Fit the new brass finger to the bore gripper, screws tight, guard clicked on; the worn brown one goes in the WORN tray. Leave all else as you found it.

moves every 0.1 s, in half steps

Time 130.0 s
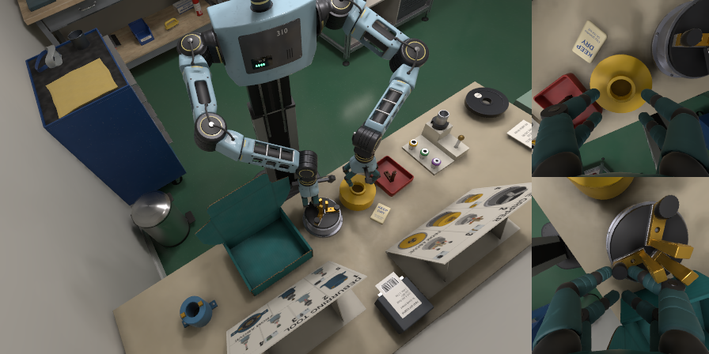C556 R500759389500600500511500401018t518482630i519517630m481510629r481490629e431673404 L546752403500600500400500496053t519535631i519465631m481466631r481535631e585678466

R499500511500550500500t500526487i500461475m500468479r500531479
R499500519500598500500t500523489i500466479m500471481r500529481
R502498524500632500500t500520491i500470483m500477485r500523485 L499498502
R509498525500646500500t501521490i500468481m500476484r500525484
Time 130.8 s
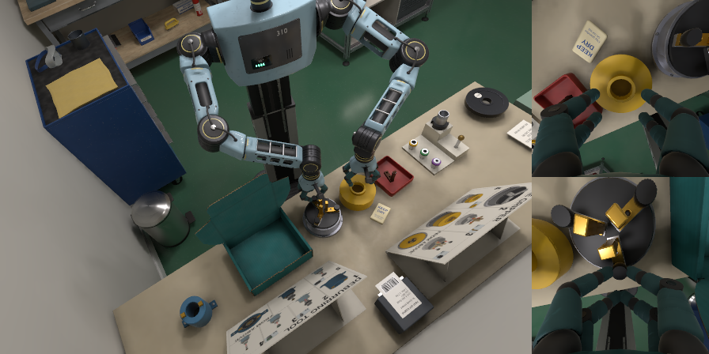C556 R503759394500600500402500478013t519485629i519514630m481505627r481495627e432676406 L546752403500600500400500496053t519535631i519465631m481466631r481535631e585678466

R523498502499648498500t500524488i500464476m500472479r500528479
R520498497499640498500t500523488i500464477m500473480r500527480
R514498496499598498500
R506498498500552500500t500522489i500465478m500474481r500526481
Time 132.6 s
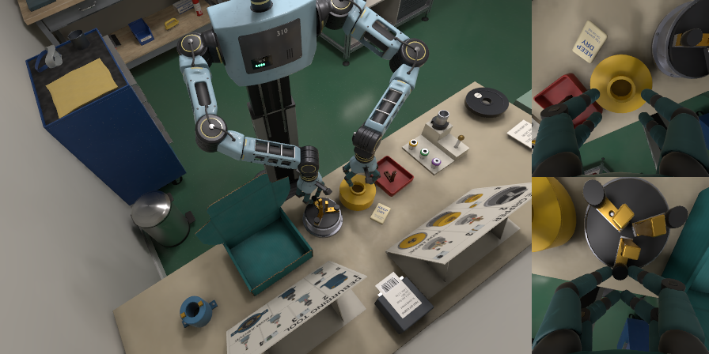C556 R501759393500600499439499421018t518483629i519517630m481507628r481493628e431675405 L546752402500600500400500496053t519535631i519465631m481466631r481535631e585678466

R488498480502352499500
R492500479500358500500
R496500486500400500500i500498499
R497500495500448500500
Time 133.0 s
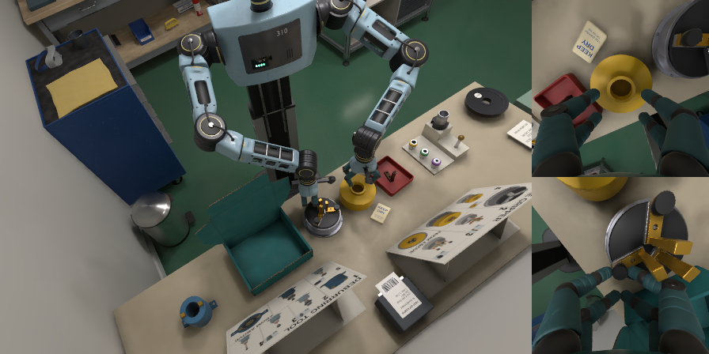C556 R500759389500600500509500400018t518483629i519517630m481507628r481493628e431673404 L546752402500600500400500496053t519535631i519465631m481466631r481535631e585678466

hold
Rt500501500
R499498502
Rt500502501i500492498m500497500r500503500
Rt500516493i500471485m500477486r500523486
R499498502500508500500t500529483i500456467m500462468r500538468
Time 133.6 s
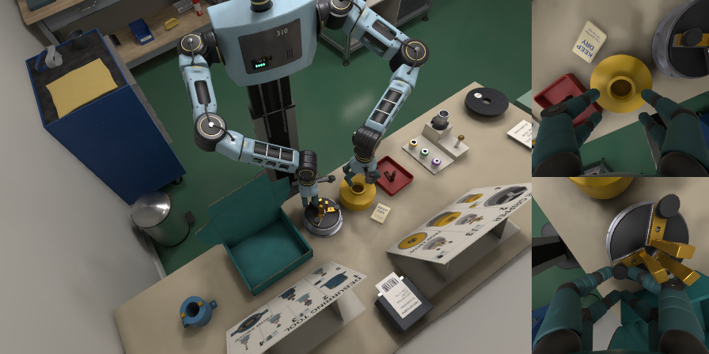C556 R500759389500600500511500401015t518484629i519515629m481506628r481494628e431673404 L546752402500600500400500496053t519535631i519465631m481466631r481535631e585678466

R499498511500550500500t500530481i500456464m500462464r500538464
R499496519500598500500t500528483i500458467m500464468r500537468
R504498524500632500500t500526486i500460471m500466472r500535472
R508498523500646500500t501525487i500461473m500467474r500533474
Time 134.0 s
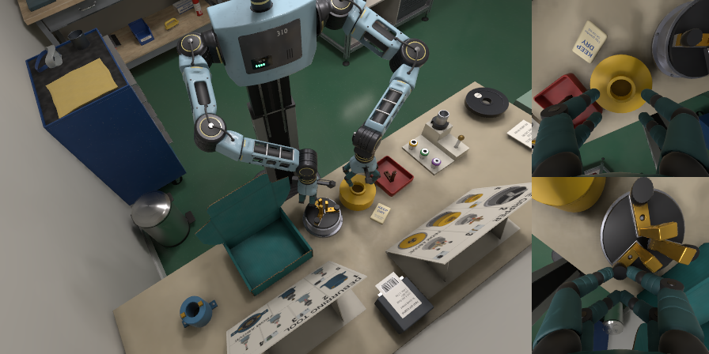C556 R500759391500600500467500406013t518485628i519514629m481505627r481496628e431674404 L546752402500600500400500496053t519535631i519465631m481466631r481535631e585678466

R512498522500648500500t501524487i500463474m500468475r500532475
R517498518499650498500t500523488i500464476m500469477r500531476
R520498513499650498500t500522489i500465478m500470478r500530478
R522498506499650498500m500471479r500529479
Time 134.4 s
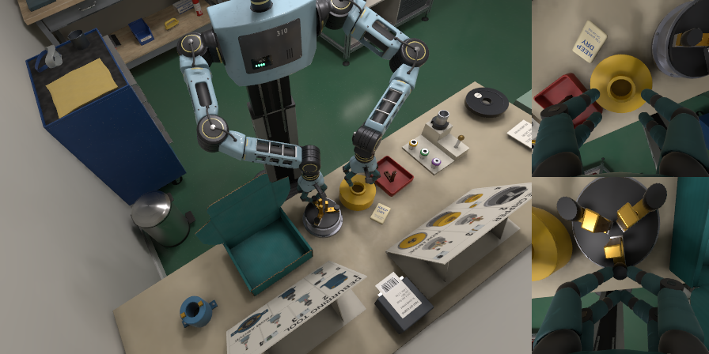C556 R503759394500600500406500467013t518485629i519514629m481505628r481495628e432677406 L546752403500600500400500496053t519535631i519465631m481466631r481535631e585678466

R521498503500648500500t500521490i500466479
R520498499500640500500m500472480r500528480
R514498496498600501500
Rt500520490i500467480
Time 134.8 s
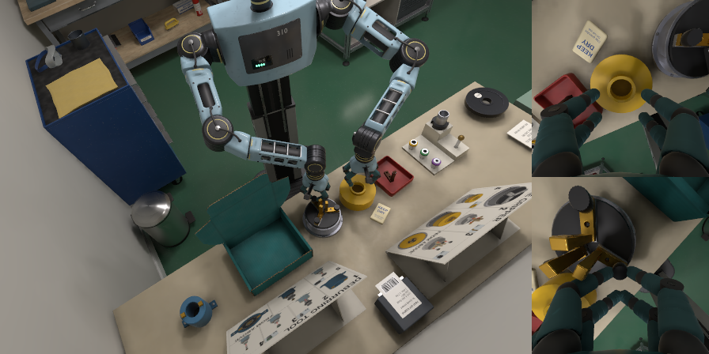C556 R507759394500600500411499547013t518485629i519514629m481505628r481495628e435679408 L547752403500600500400500496053t519535631i519465631m481466631r481535631e585678466

Rm500473481r500527481
Ri500468481
hold
Rt500515494i500475487m500479487r500521487
Rt500505498i500491496m500492496r500508496
R497498503500492500500t500499500i500501500m500501500r500499500
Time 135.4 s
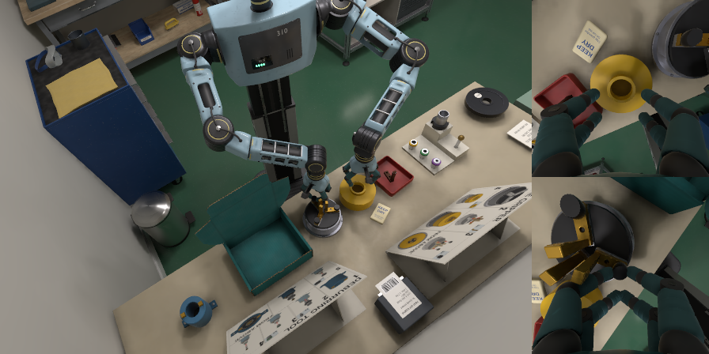C556 R507759394500600500415500552014t518484629i519515630m481505628r481495628e436679408 L546752403500600500400500496053t519535631i519465631m481466631r481535631e585678466

R491498505500450500500t500498500i500501500m500502500r500498500
R483498507500404500500t500499500
R476498504500368500500
R473498501502354499500
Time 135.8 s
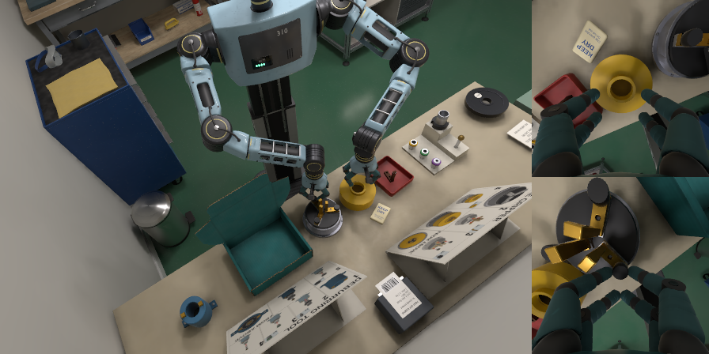C556 R505759394500600500400500510018t518483629i519517630m481508628r481493628e434678406 L547752403500600500400500496053t519535631i519465631m481466631r481535631e585678466

R474498495502350499500
R475500492502350499500
R480500487500352500500
R483500484500352500500
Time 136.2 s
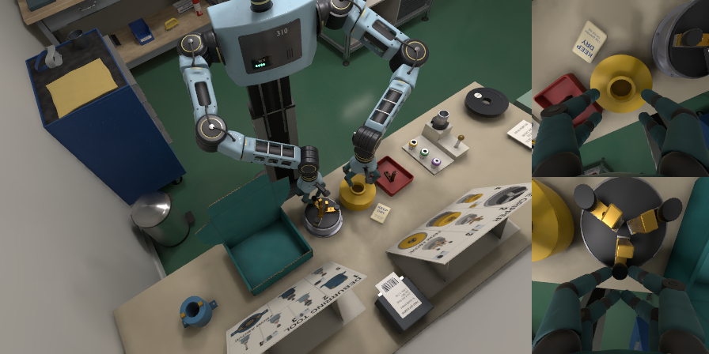C556 R501759393500600500430500428018t518482629i519517630m481508628r481492628e431675405 L546752402500600500400500496053t519535631i519465631m481466631r481535631e585678466

R488498480500350500500
R492498479500358500500
R496498486500400500500
R498498494500448500500i500498499
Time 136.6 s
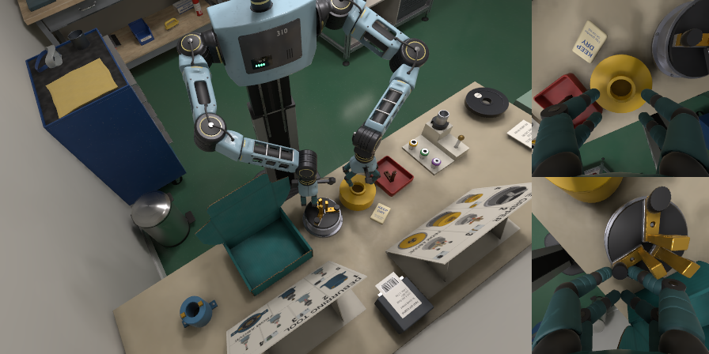C556 R500759389500600500505500400018t518482629i519517630m481508628r481492628e431673404 L546752402500600500400500496053t519535631i519465631m481466631r481535631e585678466

hold
hold
hold
Rt501501502i500502501m500507503r500493503
R497498505500510500500i500503501
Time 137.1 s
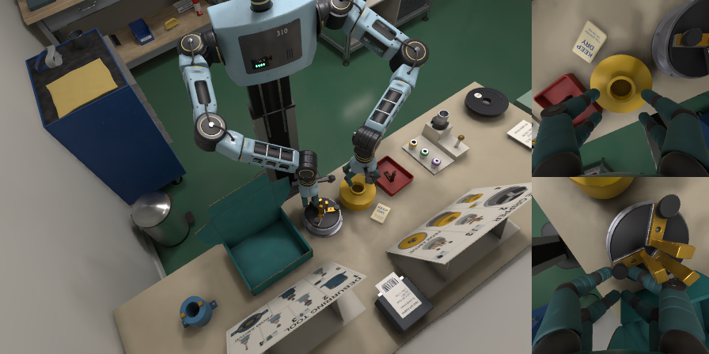C556 R500759389500600500512500401018t518482630i519517630m481509629r481491629e431673404 L546752402500600500400500496053t519535631i519465631m481466631r481535631e585678466

R499498511500550500500t500502501
R498500517500598500500t500505499i500492498m500493498r500507498
R504500522500632500500t500518492i500471487m500472485r500527485
R506500523500646500500t500528484i500459473m500460470r500541470
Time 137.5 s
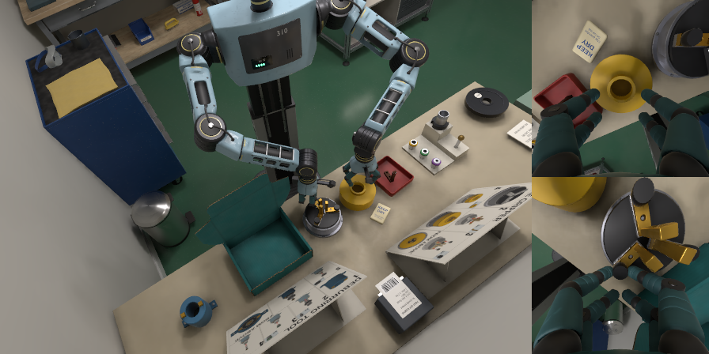C556 R500759391500600500467500406014t518485630i519516630m481506628r481494628e431674404 L546752403500600500400500496053t519535631i519465631m481466631r481535631e585678466

R512498522500648500500t500523488i500466480m500472480r500529480
R515498517498650501500t500517492i500473486m500479487r500522486
R518498512498650501500t500514494i500477489m500482490r500518490
R521498507498650499500t500512495i500480491m500485492r500516492
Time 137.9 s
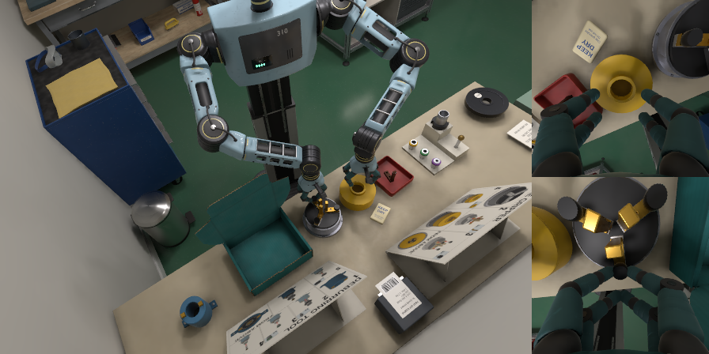C556 R503759394499600500406499467014t518485630i519515630m481505628r481495628e432676406 L547752403500600500400500496053t519535631i519465631m481466631r481535631e585678466

R521498503499650498500t500511495i500482492m500486492r500514492
R518498499499642498500t500510496i500483493m500488494r500513493
R512498499500600500500i500485494m500489494r500512494
hold
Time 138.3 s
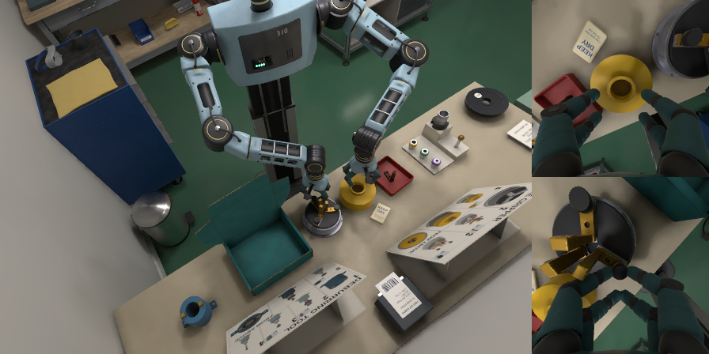C556 R507759394500600500412500547014t518485630i519515630m481506628r481495629e435679407 L547752402500600500400500496053t519535631i519465631m481466631r481535631e585678466

Rr500511494
R499498502
R497498503499500498500
hold
